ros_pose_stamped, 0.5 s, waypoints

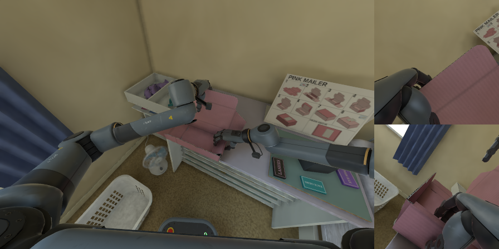R 490 -156 805, 9 20 -98, 40 89 21, 39, tips 17 21 124, 26 76 125, 6 77 125, -15 74 121. L 611 -48 1011, 38 -18 -91, -83 37 -42, 96, tips 17 13 122, 29 -104 124, 6 -108 124, -18 -107 121. Base. Head 3 48. Camera 129 5 1363, 67 3 -74, 5 -100 0
right_pose: {position: {x: 0.4903, y: -0.1562, z: 0.8053}, orientation: {x: 0.211, y: 0.972, z: 0.106, w: 0.023}}
right_gripper: {position: 0.0391}
right_thumb: {thumb_x: 0.0167, thumb_y: 0.0207, thumb_z: 0.1236}
right_index: {index_x: 0.0262, index_y: 0.0759, index_z: 0.1251}
right_middle: {middle_x: 0.0056, middle_y: 0.0768, middle_z: 0.1246}
right_ring: {ring_x: -0.0150, ring_y: 0.0743, ring_z: 0.1213}
left_pose: {position: {x: 0.6113, y: -0.0482, z: 1.0112}, orientation: {x: -0.530, y: 0.820, z: -0.182, w: 0.117}}
left_gripper: {position: 0.0960}
left_thumb: {thumb_x: 0.0170, thumb_y: 0.0127, thumb_z: 0.1216}
left_index: {index_x: 0.0288, index_y: -0.1038, index_z: 0.1242}
left_middle: {middle_x: 0.0056, middle_y: -0.1078, middle_z: 0.1241}
left_ring: {ring_x: -0.0180, ring_y: -0.1072, ring_z: 0.1209}
base: {forward: 0.0000, left: 0.0000, turn_left: 0.000}
head: {pan: 0.052, tilt: 0.839}

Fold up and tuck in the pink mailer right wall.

right_pose: {position: {x: 0.4885, y: -0.1603, z: 0.8033}, orientation: {x: 0.211, y: 0.972, z: 0.104, w: 0.023}}
right_gripper: {position: 0.0235}
right_thumb: {thumb_x: 0.0170, thumb_y: 0.0242, thumb_z: 0.1236}
right_index: {index_x: 0.0264, index_y: 0.0721, index_z: 0.1242}
right_middle: {middle_x: 0.0056, middle_y: 0.0760, middle_z: 0.1243}
right_ring: {ring_x: -0.0151, ring_y: 0.0731, ring_z: 0.1212}
left_pose: {position: {x: 0.6122, y: -0.0483, z: 1.0108}, orientation: {x: -0.526, y: 0.823, z: -0.181, w: 0.115}}
left_thumb: {thumb_x: 0.0165, thumb_y: 0.0131, thumb_z: 0.1222}
left_index: {index_x: 0.0295, index_y: -0.1097, index_z: 0.1217}
left_middle: {middle_x: 0.0056, middle_y: -0.1076, middle_z: 0.1241}
left_ring: {ring_x: -0.0185, ring_y: -0.1066, ring_z: 0.1206}
base: {forward: 0.0000, left: 0.0000, turn_left: -0.001}
head: {pan: 0.055, tilt: 0.838}
